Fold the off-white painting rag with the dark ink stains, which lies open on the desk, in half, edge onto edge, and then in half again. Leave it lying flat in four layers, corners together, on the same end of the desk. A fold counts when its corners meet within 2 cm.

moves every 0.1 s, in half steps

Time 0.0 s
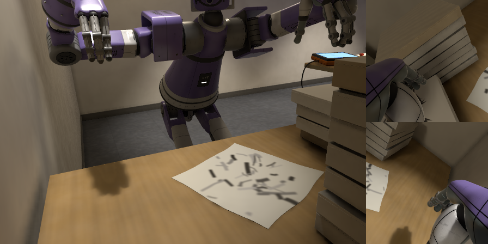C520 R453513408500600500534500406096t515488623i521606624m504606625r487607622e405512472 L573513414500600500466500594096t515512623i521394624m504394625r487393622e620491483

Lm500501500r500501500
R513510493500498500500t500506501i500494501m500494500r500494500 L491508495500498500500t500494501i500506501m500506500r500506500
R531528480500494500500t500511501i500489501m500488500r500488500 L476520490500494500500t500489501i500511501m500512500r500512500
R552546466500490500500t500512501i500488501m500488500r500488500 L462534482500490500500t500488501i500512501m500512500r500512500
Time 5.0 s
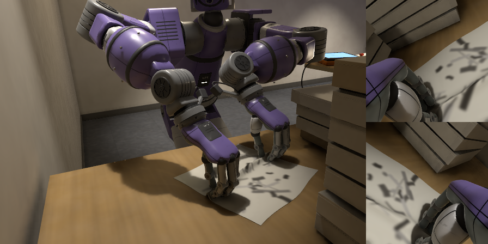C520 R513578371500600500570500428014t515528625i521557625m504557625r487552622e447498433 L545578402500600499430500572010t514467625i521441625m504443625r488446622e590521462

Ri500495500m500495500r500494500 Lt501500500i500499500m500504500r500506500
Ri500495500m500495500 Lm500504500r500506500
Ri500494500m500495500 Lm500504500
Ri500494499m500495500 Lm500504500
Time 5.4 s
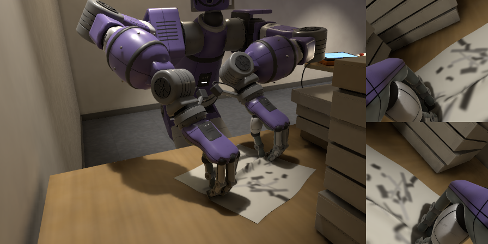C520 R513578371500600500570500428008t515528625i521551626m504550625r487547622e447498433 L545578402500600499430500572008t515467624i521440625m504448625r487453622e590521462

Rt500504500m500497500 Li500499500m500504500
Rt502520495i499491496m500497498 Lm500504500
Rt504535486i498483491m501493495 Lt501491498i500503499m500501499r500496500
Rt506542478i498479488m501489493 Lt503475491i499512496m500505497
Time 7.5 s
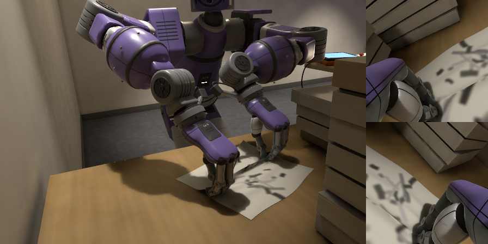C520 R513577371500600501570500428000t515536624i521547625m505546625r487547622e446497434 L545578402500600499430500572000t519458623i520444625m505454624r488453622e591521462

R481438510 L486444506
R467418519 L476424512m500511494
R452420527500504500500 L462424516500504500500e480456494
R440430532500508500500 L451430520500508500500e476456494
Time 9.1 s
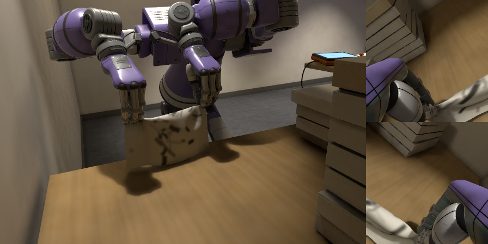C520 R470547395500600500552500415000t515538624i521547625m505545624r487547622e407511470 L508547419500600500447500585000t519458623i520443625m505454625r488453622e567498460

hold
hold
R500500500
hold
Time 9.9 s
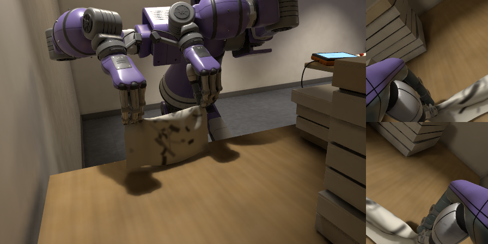C520 R470547395500600500552500415000t515538624i521547625m505545624r487547622e407510469 L508547418500600500447500585000t519458623i520443625m505454625r488453622e568498460

hold
hold
hold
R510508480 L513508480
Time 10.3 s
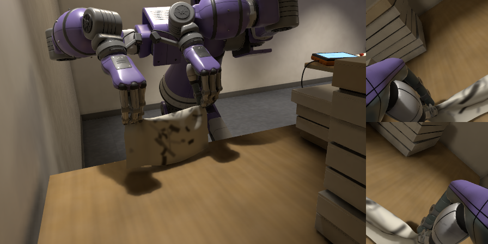C520 R470547395500600500552500415000t515538624i521547625m505545624r487547622e407510469 L508547418500600500447500585000t519458623i520443625m505454625r488453622e568498460

R524516458 L524516458
R535524442 L537524442
R539528434 L540530435
R538536436 L540536435e513518498
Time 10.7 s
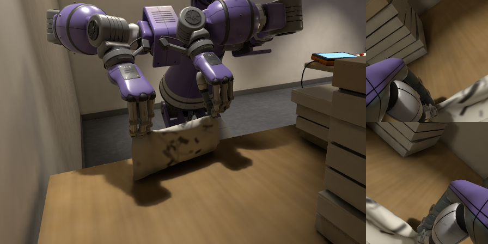C520 R477552384500600501552501415000t515538624i521547625m505545624r487547622e414497460 L515552408500600500447500585000t519458623i520443625m505454625r488453622e571501460

R537546438497500501500e555472443 L536544440e511534497
R534556443 L533554445e507550495
R531564449 L531564449e505566496
R529562452 L529564452e501562498
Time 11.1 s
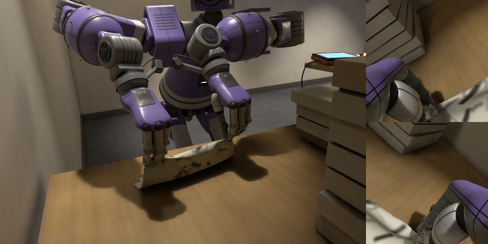C520 R484563372499600500552501415000t515538624i521547625m505545624r487547622e426493448 L522563395500600500447500585000t519458623i520443625m505454625r488453622e572511459

R528564456 L528566456
R526554459 L526552459
R521538464 L520534465
R517522473 L516522474500500500500
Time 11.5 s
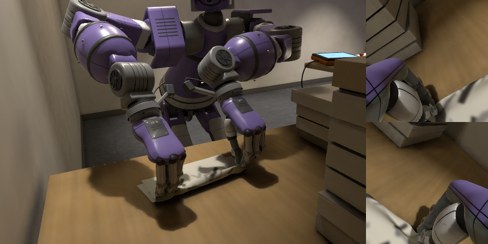C520 R489574364500600500552500415000t515538624i521547625m505545624r487547622e436496439 L527574387500600500447500585000t519458623i520443625m505454625r488453622e571519459

R512512481 L512512481
R506504489 L506506489
hold
L500500500
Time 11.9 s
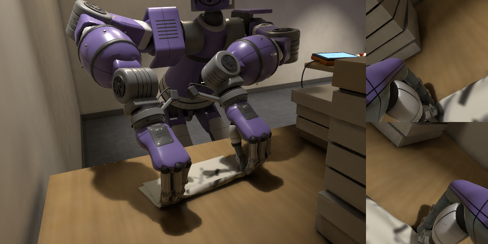C520 R491575361500600500552500415000t515538624i521547625m505545624r487547622e439498437 L529576384500600500447500585000t519458623i520443625m505454624r488453622e569520459

hold
hold
hold
R501500498t505535481i497480489m500492495r500502500 L501500498t502469483i500520491m500507495r500498500
R503500495t502517493i500499499m499505499r499511501 L502500496t499487494i500507497m499495499r500492500
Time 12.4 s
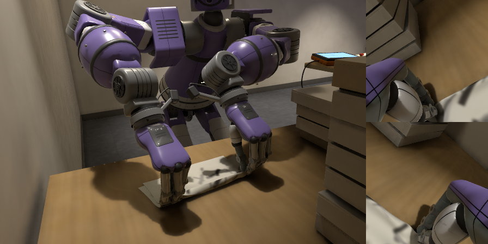C520 R491575361500600500552500415000t515538624i521547625m506546625r487548622e439498437 L529575384500600500447500585000t519457623i518443625m505454624r488452622e570520459

R505500491t500495500i500515501m499518501r500516500 L505500491t497510501i501492500m499480503r499482501
R506502488t500485501i500521502m499521501r500517500 L508500489t496519502i502487501m499481502r500480500
R508500480t500481502i499521500m499519501r501510499 L515500483t496523502i502487500m500483500
R509500473t500488501i499511499m499510500r500508499 L519500481t498513501i502493500m500491499
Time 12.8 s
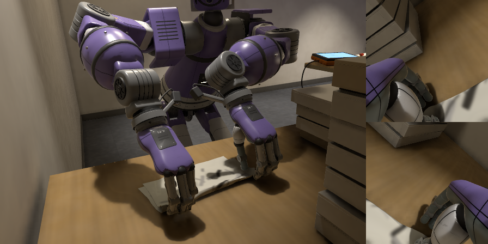C520 R492575357500600500552500415030t515525624i521570626m504569625r488566622e441499436 L532575381500600500447500585029t515475624i521430625m504433625r487431622e569520459

R509498471t500497500i500503499m499503500 L522498480t500504500i501498500
R509494471i500499500 L522494480r500499500
R506484476i500499500 L519486485i500501500
R502474483 L513474489
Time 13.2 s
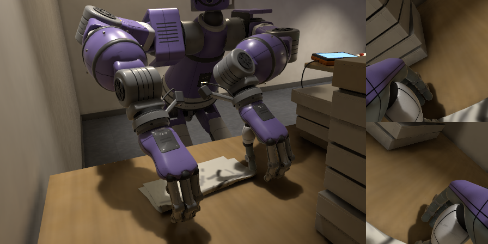C520 R494573352500600500552500415032t515524624i521570625m504570625r487570621e446501433 L536573378500600501448500585032t515477624i521430625m504430625r487430622e569520459

R504450493 L505450494
R504434500500496500500 L499432502500502500500e509460500
R507440513500474500500 L492434528500508500500e534458500
R509464525500452500500 L487454554500512500500e562470507
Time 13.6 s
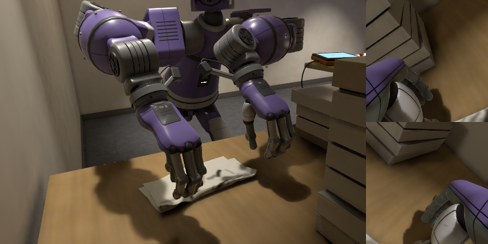C520 R495562353499600500563500422031t515524624i521570625m504570625r487570621e445498434 L535561381500600500451500587032t515477624i521430625m504430625r487430622e572513459

R512484538500436500500 L483468579500518500500e576478510
R516492547501428498500 L482474595500520500500
R517498554501422498500 L479480604502520501500
R518500552500424500500 L478484603502520501500
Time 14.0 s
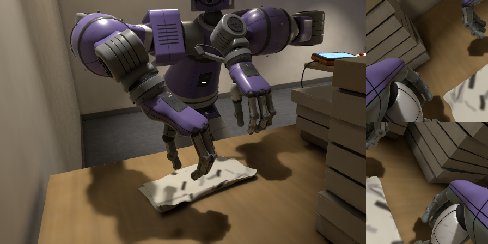C520 R498560363500600500593500464031t515524624i521570625m504570625r487570621e442504435 L531556400500600499463500593032t515477624i521430625m504430625r487430622e587510461

R518506552500424500500 L477486605503522499500e543488513
R518508552500424500500 L478488606503522499500e536488512
R518508552500422500500 L478488606503522499500e528488510
R517508549502426501500 L479490602502520501500e520492508
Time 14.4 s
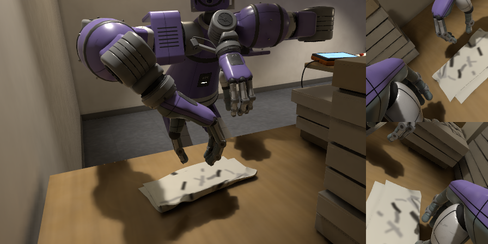C520 R502561374501600499598500519031t515524624i521570625m504570625r487570621e446507432 L526553422500600499478501598032t515477624i521430625m504430625r487430622e595507464

R516508542502436501500 L481492587502518501500e511492506
R512506533500450500500 L486494570502514501500
R508506524500464500500 L490496549503510499500
R505502516502476501500 L492498532503506499500
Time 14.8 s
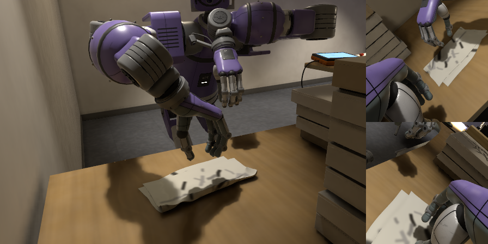C520 R504563381501600500587499550031t515524624i521570625m504570625r487570621e452508430 L524552436500600500487500599032t515477624i521430625m504430625r487430622e597506465

L496500516
R501500503500496500500 L499500506
hold
hold
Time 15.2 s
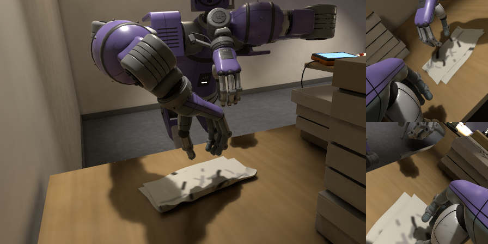C520 R505563381501600500585499553031t515524624i521570625m504570625r487570621e453508429 L524552437500600500488500599032t515477624i521430625m504430625r487430622e596506465

R494504511502502496500 L502512474496490498500
R490508524504502493500 L506524445490478497500
R483512536507500490500 L509534419487468495500
R483512541509500487500 L510538408485464494500e460514486
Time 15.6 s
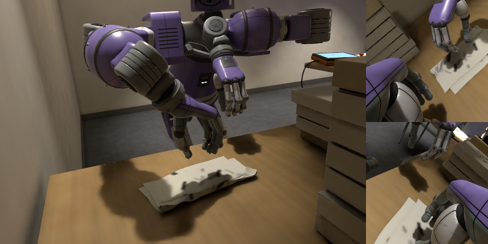C520 R502564387506600503585493552031t515524624i521570625m504570625r487570621e447509432 L525557424503600494471507596032t515477624i521430625m504430625r487430622e593508463

R483512545510500485500 L512542400483460493500e447516484
R482510543507500486500 L511540402481460493500
R484510539508500489500 L510536415483466493500e447542488
R489508530507500490500 L508528432487472495500e455542492
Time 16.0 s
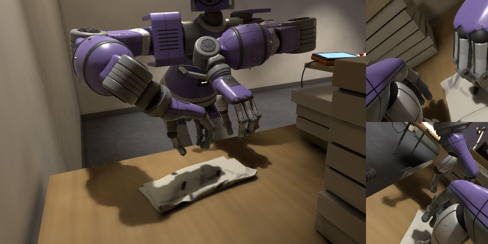C520 R499566396515598509584482552031t515524624i521570625m504570625r487570621e437512436 L528565405511598485448518584032t515477624i521430625m504430625r487430622e581514460

R493506521505500494500 L507520452490480497500
R494504515502500496500 L503514468492488498500
R496502507501500498500 L501506485
L500502496498498499500
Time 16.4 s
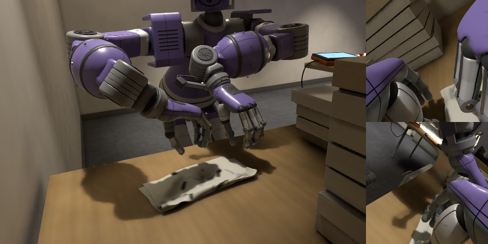C520 R498567398518598510583479551031t515524624i521570625m504570625r487570621e434513438 L528567399513597482442522579032t515477624i521430625m504430625r487430622e576518459

L500500500
hold
R500504500 L500504500
R500526500 L500528500e501532503
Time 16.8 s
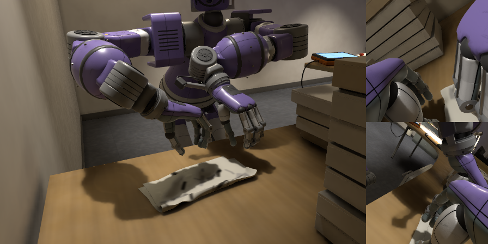C520 R499568398518598510583479551031t515524624i521570625m504570625r487570621e434513438 L529568399514597482442523578032t515477624i521430625m504430625r487430622e576518459

R500548500 L500550500e502550505
R501550498 L500550500e499552506
R500536500 L500536500e498546508
R500520500 L500520500
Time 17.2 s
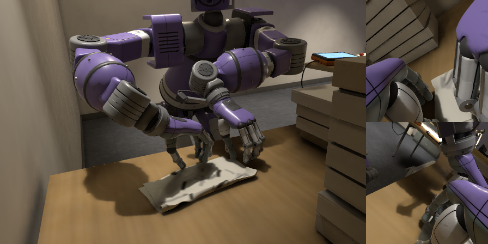C520 R499577398518598511583479551031t515524624i521570625m504570625r487570621e435517438 L528577399514597482442522578031t515476624i521430625m504430625r487430622e575528460

hold
hold
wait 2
L498504504
Rt499499501 L493504510
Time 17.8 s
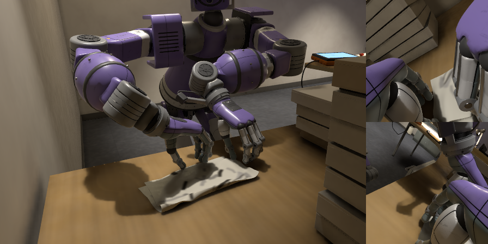C520 R499577398518598510583480551031t516525624i521570625m504570625r487570621e436517438 L528577400513597482442522578030t515475624i521430625m504430625r487430622e575529461

L486504513
Rt499498501 L483502516t500503501
L484502514
L485504512t500504501
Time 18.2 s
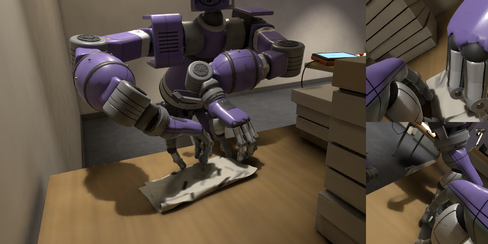C520 R499577398518598510583480551030t516525625i521570625m504570625r487570621e435517438 L525577402514597482442523578029t515474624i521430625m504430625r487430622e574530461

L489504508
Rt498497500 L493504505t500505501
hold
Lt500506501
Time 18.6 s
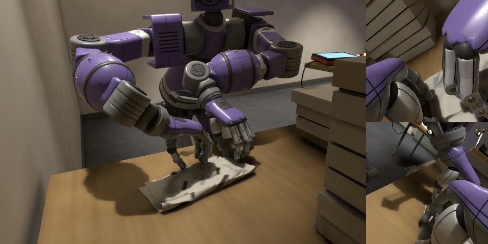C520 R499577398518598510583480551031t515524624i521570625m504570625r487570621e435517438 L524577403514597482442523578029t515474624i521430625m504430625r487430622e572530461

L497504501
Lt501507501
hold
R500502500
R500498500498500499500t498497500 Lt501507501
R499490502488506498500
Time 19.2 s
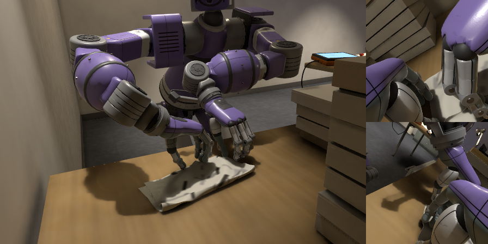C520 R499576398518598510583480551032t514523624i521570625m504570625r487570621e435517438 L524577403514597482442523578030t515475624i521430625m504430625r487430622e572530461

R498484504474512498500
R496488503468514497500t501501500 Lt501507501
R496498500468514497500t501502500
R496510500468514497500
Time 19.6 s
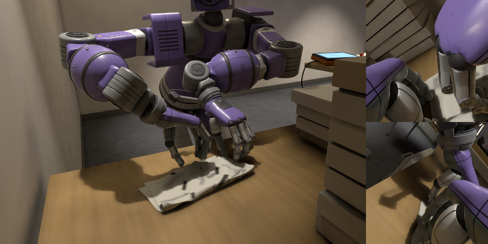C520 R498575398519597488588489546033t514522624i521570625m504570625r487570621e425514445 L524577403514597482442523578031t515476624i521430625m504430625r487430622e572530461

R496516503468514497500
R499516502479510498500t501501500
R499512502e490494511
R500510500498500499500
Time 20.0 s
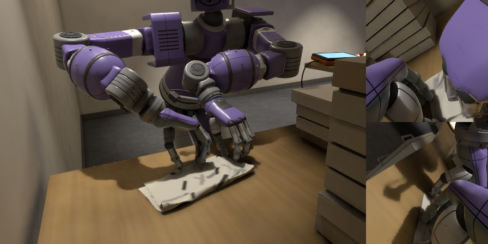C520 R498577398519594471591494541031t515524624i521570625m504570625r487570621e420514450 L524577403514597482442523578032t515477624i521430625m504430625r487430622e572530461

hold
R500504500
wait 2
L495504504
L490504506
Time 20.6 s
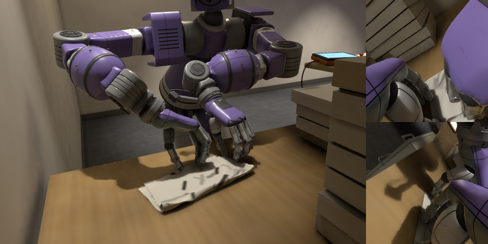C520 R498578398519594470591495542031t515524624i521570625m504570625r487570621e420514450 L523577404514597482442523578032t515477625i521430625m504430625r487430622e572530461

L486504509
L486504510
L488504510
L489504508t500505500
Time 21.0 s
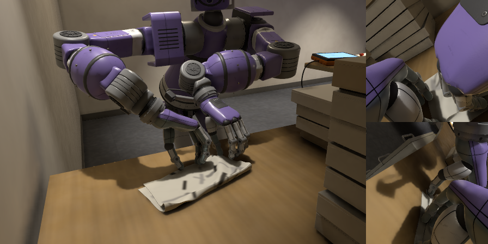C520 R498578398519594470591495542031t515524624i521570625m504570625r487570621e420514450 L521576405514597482442523578032t515477625i521430625m504430625r487430622e570531461

Lt500504500
hold
Lt500503501
Rt501500500
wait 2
L505506496502498501500t500503500
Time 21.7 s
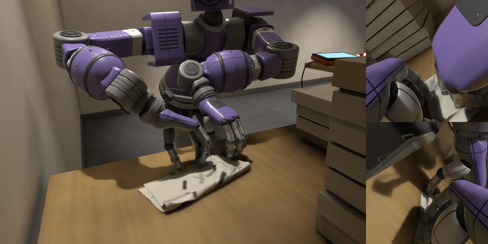C520 R498578397519594470591495542031t515524624i521570625m504570625r487570621e420514450 L520576406513597482442522578032t515477625i521430625m504430625r487430622e570531461

L511506492504496505500
R500506500 L520508488510494507500t500501500
L525510486516494513500
L521512486521494516500t500499500e520498501
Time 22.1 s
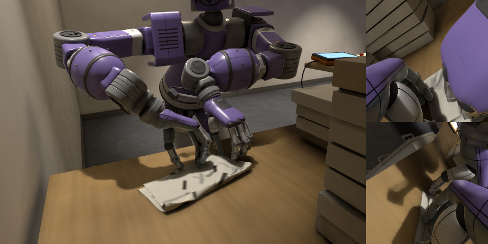C520 R498578398519594470591495542031t514524624i521570625m504570625r487570621e420514450 L523577404508599489438513577034t515479625i521430625m504430625r487430622e572531461

L512512490523496516500t500498500e514488498
Rt502500501 L506510497515498510500t500497500e510486498
L504508497r500502500e505488498
Lt501491498i499504499m500503499r500506500e503492499
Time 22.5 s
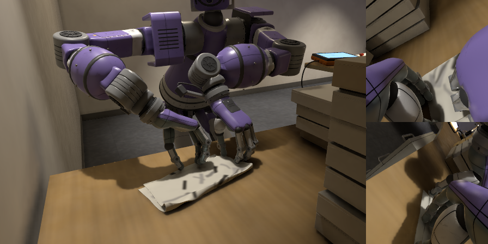C520 R498578398519594470591495542031t515524625i521570625m504570625r487570621e420514450 L524578404500600500436500577033t515478625i521431625m504430625r487430622e574528460

L502508501500500500500t501485497i499507499m500505499
Rt502499500
Lt500494499i500504500r500502500
Lt500500501m500501500r500503500
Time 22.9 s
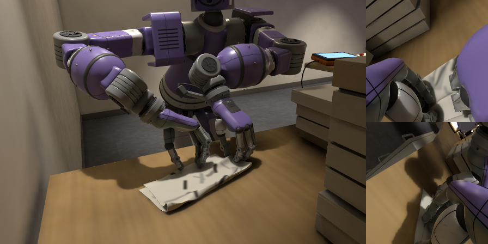C520 R498578398519594470591495542031t515524625i521570625m504570625r487570621e420514450 L524578403500600499436501577014t516465622i521437624m504435624r487436622e574528460

Lt500503501r500503500
Lt500504501i500500501m500501501r500503500
Rt502499500 Lr500502500
L500506500t500503501i500499501
Lm500501500r500501500
Lr500501500
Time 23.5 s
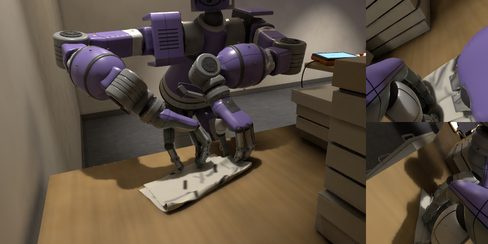C520 R498578398519594470591495542031t515524624i521570625m504570625r487570621e420514450 L524578403500600499436501577017t515469624i521438625m504436625r487440622e574528460

R500506500
Lt500493498i500504499m500503499r500501500
Rt503499501 L500508500499500497500t502480494i500511497m500507498
L500508500497500496500t504468485i500519493m500510496
L500508500t504470484i499518493m500510496r500502500
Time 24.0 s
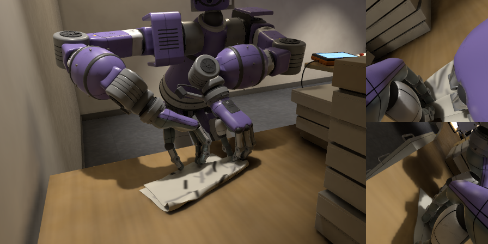C520 R498577398519594470591495542031t515524625i521570625m504570625r487570621e420514450 L524578403502600497436503577000t516456620i521443623m504445622r488441622e574528460

L501508498t504474486i499518493m501508497r500503500
L502508496
Lt504473485i499520492m500504499r500503500
Lt503473484i496521491m500504499r500503500
